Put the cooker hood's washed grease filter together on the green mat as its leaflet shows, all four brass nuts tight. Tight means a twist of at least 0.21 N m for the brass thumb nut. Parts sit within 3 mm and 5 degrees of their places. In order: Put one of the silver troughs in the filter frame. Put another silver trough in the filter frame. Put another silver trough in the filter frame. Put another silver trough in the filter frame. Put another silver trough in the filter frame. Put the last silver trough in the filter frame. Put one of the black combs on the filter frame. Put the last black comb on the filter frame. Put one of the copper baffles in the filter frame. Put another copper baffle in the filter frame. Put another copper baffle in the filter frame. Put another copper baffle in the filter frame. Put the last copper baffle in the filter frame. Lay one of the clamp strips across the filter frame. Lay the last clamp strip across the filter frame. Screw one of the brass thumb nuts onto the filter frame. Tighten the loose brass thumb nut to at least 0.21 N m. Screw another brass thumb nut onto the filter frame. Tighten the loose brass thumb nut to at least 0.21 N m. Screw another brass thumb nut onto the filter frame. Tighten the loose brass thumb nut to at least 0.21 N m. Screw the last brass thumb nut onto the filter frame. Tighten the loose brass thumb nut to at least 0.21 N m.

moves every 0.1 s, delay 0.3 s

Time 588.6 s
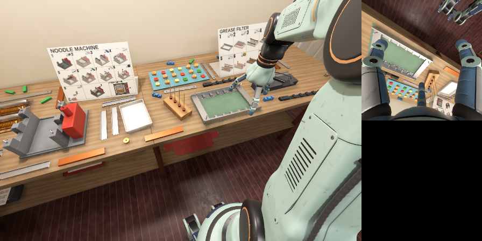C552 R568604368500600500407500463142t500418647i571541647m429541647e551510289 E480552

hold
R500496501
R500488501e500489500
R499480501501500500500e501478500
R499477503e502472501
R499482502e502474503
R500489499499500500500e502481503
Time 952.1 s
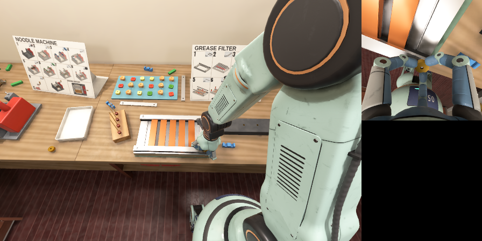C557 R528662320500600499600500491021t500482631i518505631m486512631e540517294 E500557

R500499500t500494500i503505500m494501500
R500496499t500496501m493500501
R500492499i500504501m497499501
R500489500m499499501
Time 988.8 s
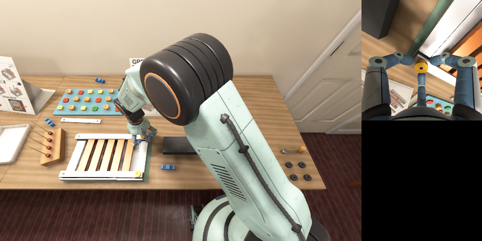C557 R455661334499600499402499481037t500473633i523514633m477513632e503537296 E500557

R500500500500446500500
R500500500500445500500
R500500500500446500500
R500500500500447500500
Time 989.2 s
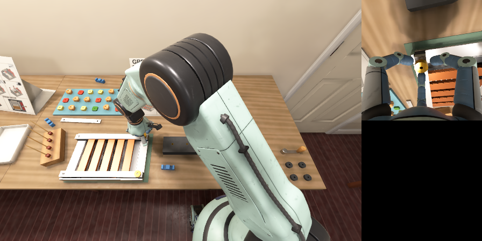C557 R455661334500600500448499415037t500473633i523514633m477513632e503537296 E500557

R500500500500445501500
R500500500500449501500
R500500500500470500500
R500500500500489500500
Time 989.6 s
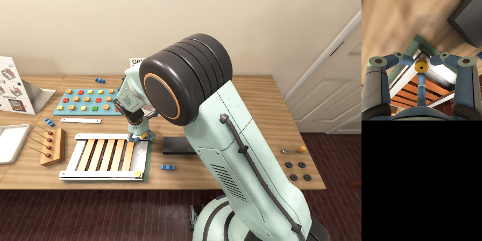C557 R455661334500600500527500404037t500473633i523514633m477513632e503537296 E500557

hold
hold
Rt500505500i496497500m504498500
hold
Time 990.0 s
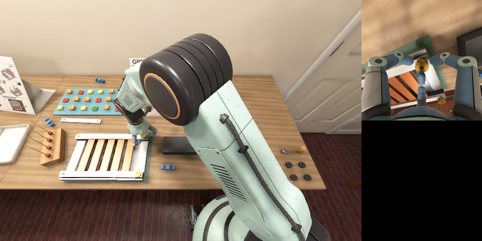C557 R455661334500600499561500421037t500473633i523514633m477513632e503537296 E500557

Rt500504500i496497500m504498500
Rt500503500i495498500m504498500
Rt500503500i496498500m504498500
Rt500503500i499500500
Rt500502498i494496496m505497497
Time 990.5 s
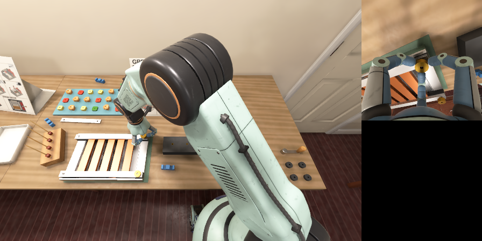C557 R455661334499600499561500421029t500478633i519511633m481511632e503537296 E500557

Rt500510493i484491488m514492489
R500500500500504500500t500511492i482490486m516491487
R500499501500523500500t500509494i485491489m513492490
R499499501500544500500t500508495i487492491m511493492
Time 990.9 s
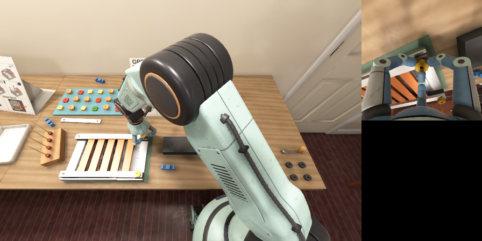C557 R455661334499600499561500421023t500480632i517510633m484509632e503537296 E500557

R500499500500554500500
R500499500500554500500m512492491
R500499500500555499500t500509494i486491490m513491491
R500499500500556499500
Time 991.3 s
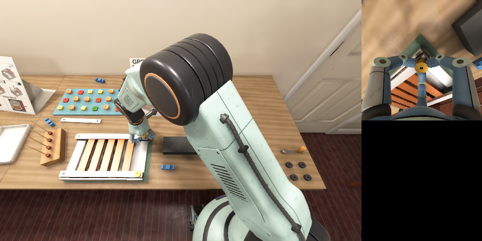C557 R455662334499600500521500402021t500481631i516509632m485509631e503537296 E500557

R500499501500555500500m512492491
R501499500500555500500i487492491
R501499500499556500500
R501499500499555500500t500508495m511492492
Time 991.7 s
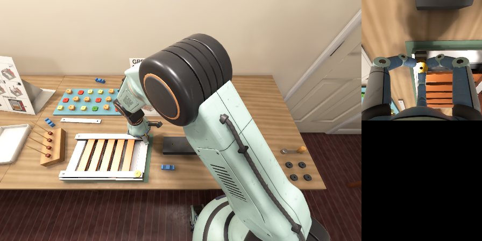C557 R455662334500600500442500418021t500481631i516509632m485509631e503537296 E500557

R501499500500555500500
R501499499500555500500
R501499499500555500500i488493491m510493492
R501499499499556500500i488493492
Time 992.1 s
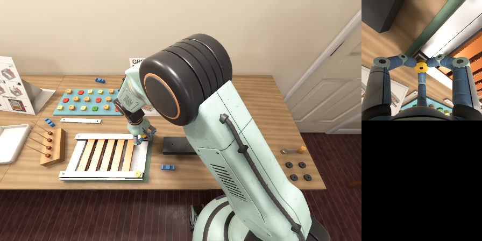C557 R455662334499600500401499488021t500481631i516509632m485509631e503537296 E500557

R501499499499556500500
R501499499500555500500i489492492m511492492
R500499499500555500500
R500499499500556500500
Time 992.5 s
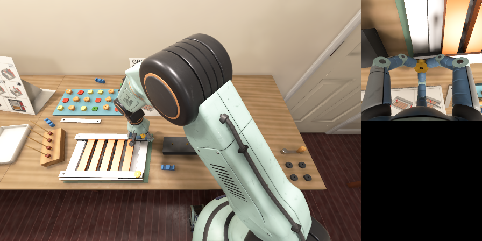C557 R455662334499600500418500557021t500481631i515509632m485509631e503537296 E500557

R500498499500555500500
R500498498500555500500
R500499498500555500500
R499499499500555500500
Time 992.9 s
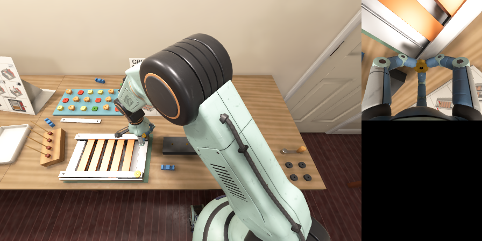C557 R455662335499600500497500600021t500481631i516509632m485509631e503537296 E500557

R499498499499555500500
R499498499499555500500
R499499499500554499500
R499499499500556499500
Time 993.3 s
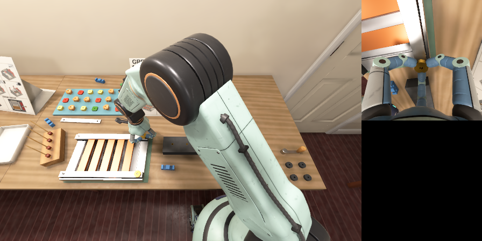C557 R455662335499600500564500577021t500481631i516509632m485509631e503537296 E500557

R499498499500556500500m510492493
R499498500500552500500
R499499500500533500500
hold
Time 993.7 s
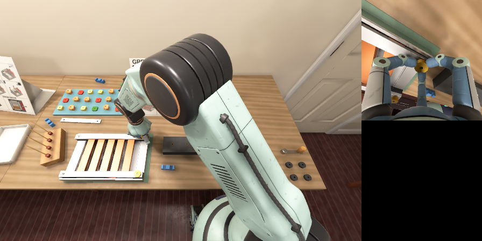C557 R455662334500600499600500505021t500481631i516509632m485509631e503537296 E500557

R499498500500502500500
hold
hold
R499499500500495500500t500505497i492494495m507494495
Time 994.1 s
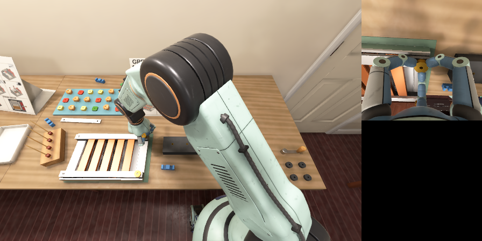C557 R455662334499600500590500457021t500481631i516509632m485509631e503537296 E500557

R499499500500488500500t500502499i497498498m503498498
R499498500501472500500t500499500i501500500m499501500
R499499500501455500500t500497500i503501500m498502500
R499499500500447500500t500495500i504501500m496502500
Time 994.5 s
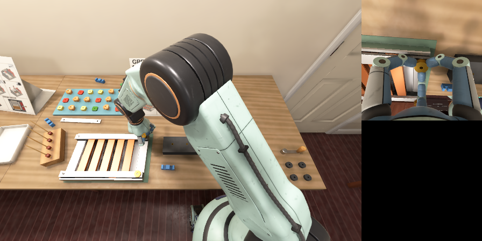C557 R455662334499600499592500461021t500480632i516509632m485509631e503537296 E500557

R500500500500445500500t500494500i506502499m494504500
R500501500500446500500t500496501
R500500500500446500500i502502500m497502500
R500500500500446500500m499500501
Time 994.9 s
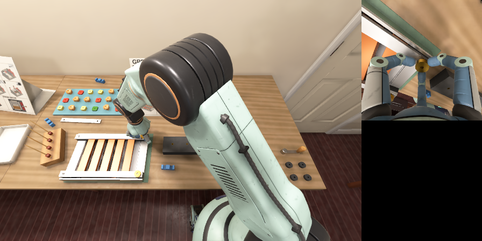C557 R455661334500600500599500516028t500477632i519511633m482510632e503537296 E500557

R500500500500446500500
R500500500500445500500
R500500500500445500500
R500500500500446500500
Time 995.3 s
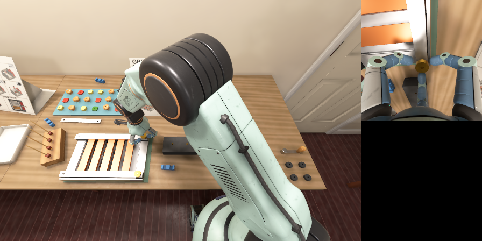C557 R455661334500600500556500583037t500473633i523513632m477513632e503537296 E500557

R500500500500445500500
R500500500500445500500
R500500500500446500500
R500500500500446500500
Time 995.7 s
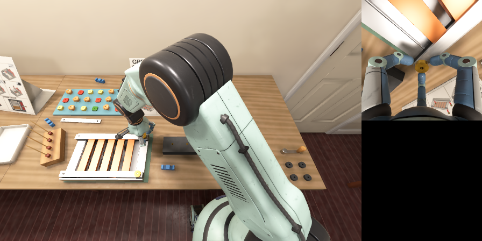C557 R455661334500600500468500595037t500473633i523513632m477513633e503537296 E500557

R500500500500446500500
R500500500500446500500
R500500500500446500500
R500500500500445500500
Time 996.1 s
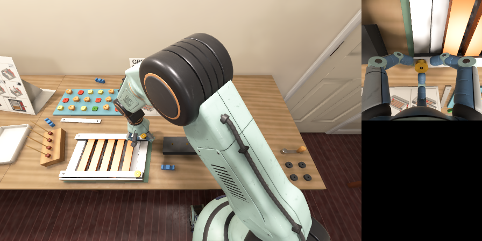C557 R455661334499600500409499541037t500473633i523513632m477513633e503537296 E500557

R500500500500446500500
R500500500500446500500
R500500500500445500500
R500500500500446500500
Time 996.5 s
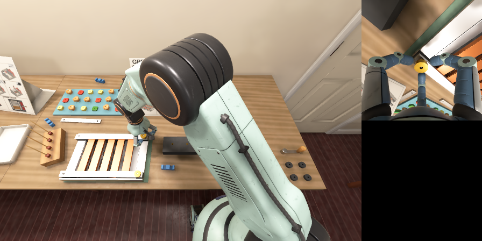C557 R455661334499600500408499462037t500473633i523513632m477513633e503537296 E500557

R500500500500445500500
R500500500500446501500
R500500500500446501500
R500500500501446500500
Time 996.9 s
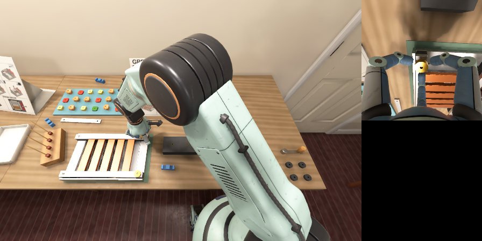C557 R455661334500600499466499406037t500473633i523513632m477513633e503537296 E500557

R500500500501450500500
R500500500500469500500
R500500500500489500500
hold
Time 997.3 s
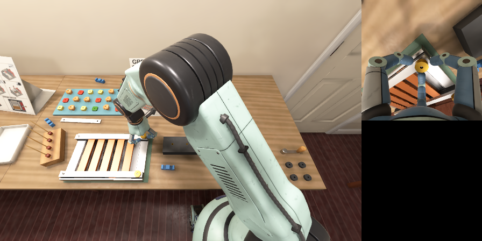C557 R455661334500600500545500411037t500473633i523513632m477513633e503537296 E500557

hold
Rt500506500i496498501m505497500
hold
Rt500505500i496497500m505497500
Rt500503500i495497500m504498500
